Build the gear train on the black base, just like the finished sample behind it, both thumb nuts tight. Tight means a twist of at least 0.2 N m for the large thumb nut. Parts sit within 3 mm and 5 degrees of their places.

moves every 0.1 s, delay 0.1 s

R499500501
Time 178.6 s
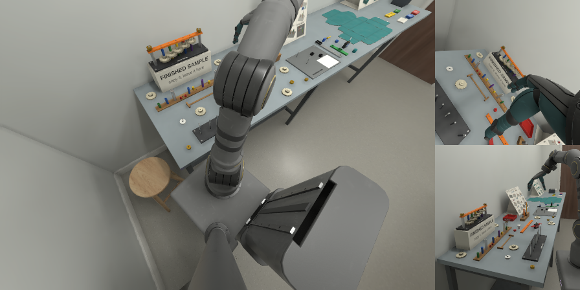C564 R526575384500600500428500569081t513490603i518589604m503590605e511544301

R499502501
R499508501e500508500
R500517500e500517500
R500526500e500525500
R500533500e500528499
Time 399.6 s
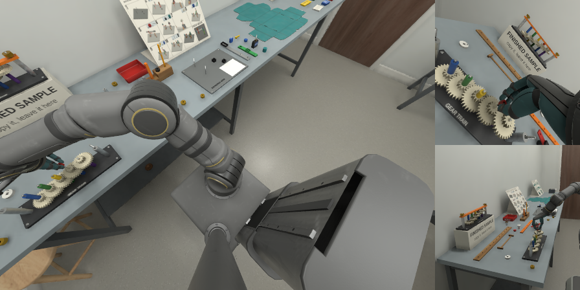C564 R373612287500600500425500566005t512531604i520548605m505549605e469555294

hold
hold
hold
R500501500
R500503500501500500500t501509497m500494498
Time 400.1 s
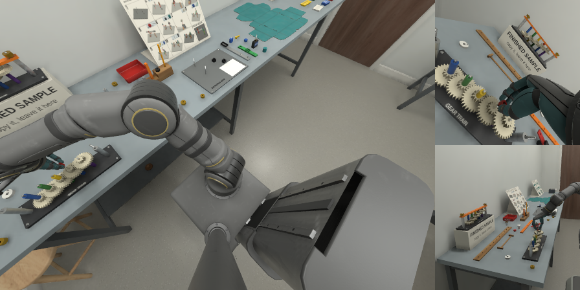C564 R373612287500600500425500566005t512531604i520548605m505549605e469555294

R500505500
R500506500
R500507501
R501507501
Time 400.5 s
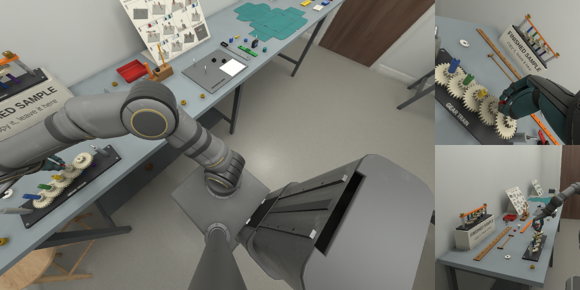C564 R373614287500600501425499566005t512530604i520548605m505549605e469555294

R501507501
R501506501
R500506501
R500506501
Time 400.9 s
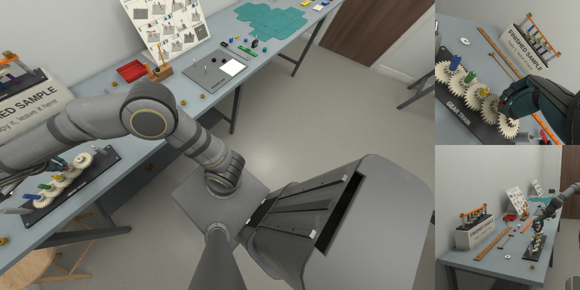C564 R373616287500600501425499566005t512530604i520548605m505549605e469555294

R500506501
R501506501
R501505501
R501504501
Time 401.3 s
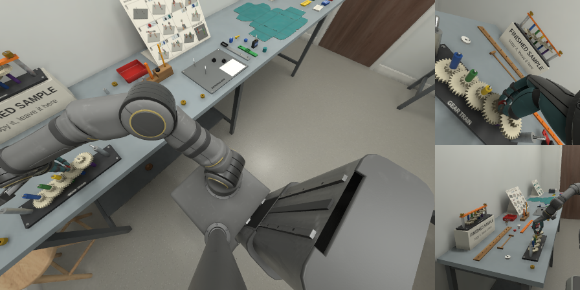C564 R373618287500600501425499566005t512530604i520548605m505549605e468555294

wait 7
Rt500505498i499497499m500497498
R500499501t500501500i500499500m500499500
Rt500499500i500501500m500501500
R500496501t500499500i500502500m500502500
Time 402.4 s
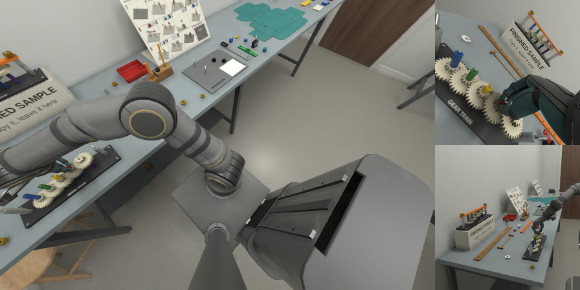C564 R373618287500600501425499566007t512529604i521548605m505549605e468556294

R501487501t500498500i500503500m500503500
R501476501t500498500i500503500m500503500
R501469501t500493500i500507500m500507500
R501468501
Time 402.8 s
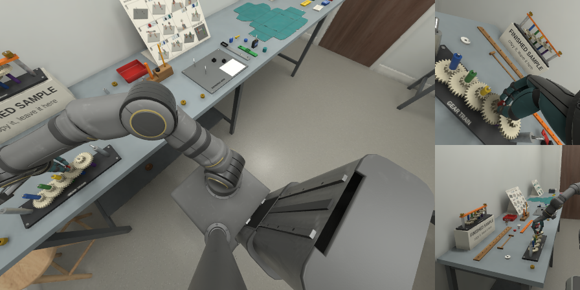C564 R373615287500600501425499566012t512527604i521552605m505552605e469555294

R500476501
hold
hold
hold
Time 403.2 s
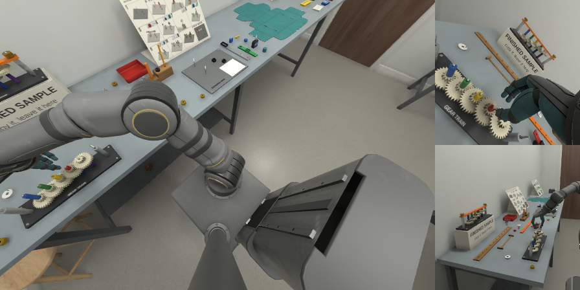C564 R373608287500600501425499566023t512522604i521557605m505558605e470554293

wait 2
Rt500499501i499502501m500499500
Rt500492501i498510502m500492495
Rt500481502i497521502m499482481
Rt501473499i495526499m500481467
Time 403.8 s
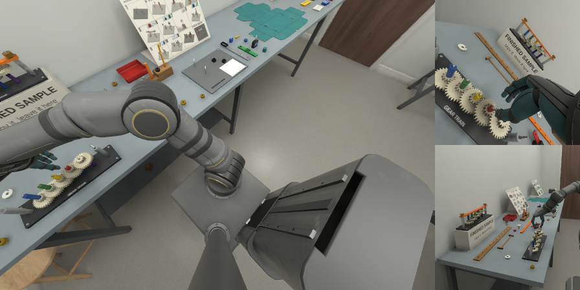C564 R373607287500600501425499566026t512520605i520560606m505556604e470554293

Rt501475497i494522496m501489466
Rm501496476
Rm500499490
Rm500499495
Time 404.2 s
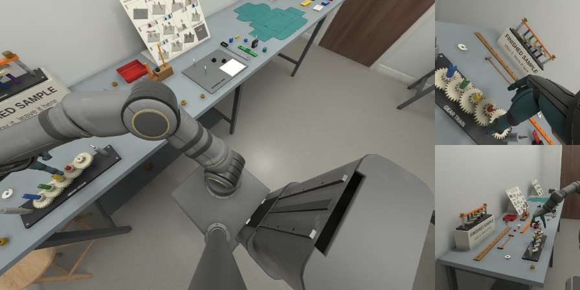C564 R373607287500600501425499566057t513492604i514587604m505538567e470554293

hold
hold
R502488507t500509501i500491500
R505480515500501500500t500513497i500483491
